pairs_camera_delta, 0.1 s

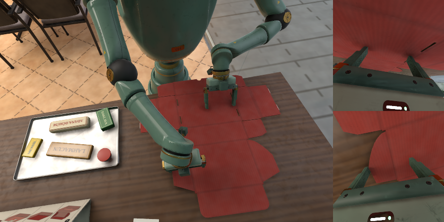R 71 201 627, 21 48 85, 97 -20 -13, 110. L 238 -29 772, 10 91 40, 99 -12 1, 110. Base. Camera 1482, -5 -50 -86

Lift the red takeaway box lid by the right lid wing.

R: position x=+6 y=-6 z=-8 rotation rx=+1.0 ry=+3.9 rz=-2.1 | L: position x=+0 y=+6 z=+11 rotation rx=+1.1 ry=+0.2 rz=+0.5 grip=+1 | base forward=+0 left=+0 turn_left=+0.0
